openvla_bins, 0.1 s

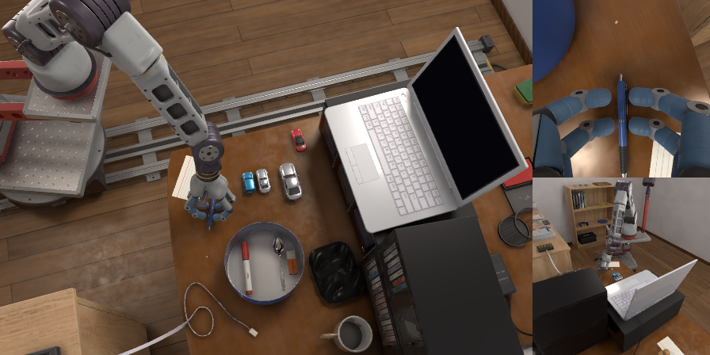R -149 97 1282, -4 71 71, -99 -10 5, 17, tips 18 -17 130, 18 15 130, -18 15 130, -18 -15 130. Base. Camera 1254, 0 -36 -93

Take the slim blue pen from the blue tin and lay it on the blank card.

128 128 128 128 128 128 34 128 128 128 128 129 128 128 129 128 128 128 128 128 128 128
